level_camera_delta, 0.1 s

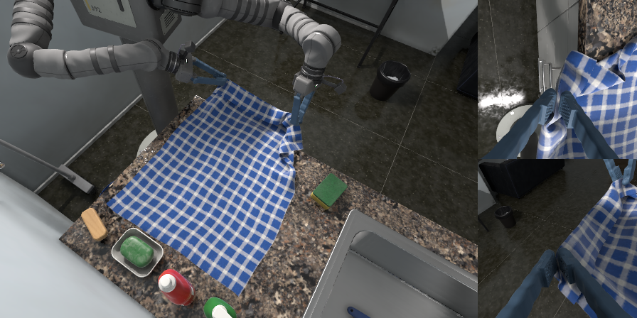R -29 707 707, 87 48 10, 12 0 -99, 2. L 220 724 552, -9 95 -29, -66 -28 -70, 5. Camera 774, 4 87 48, 100 -4 0

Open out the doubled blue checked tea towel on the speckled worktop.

R500500500500500500540 L500500500500500500534
